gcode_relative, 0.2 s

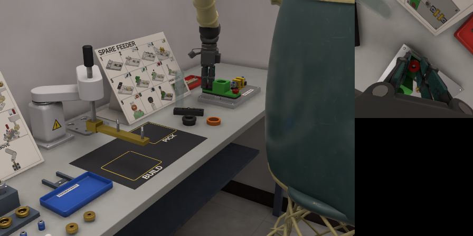R 652 -497 922, 1 1 -100, 33 -94 -1, 24. Base. Camera -132 960 1449, 50 -78 -38, -84 -54 0

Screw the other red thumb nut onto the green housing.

G91 G1 X0.7 Y0.6 Z-0.4 A0.0 B-0.1 C-17.4 S14.7
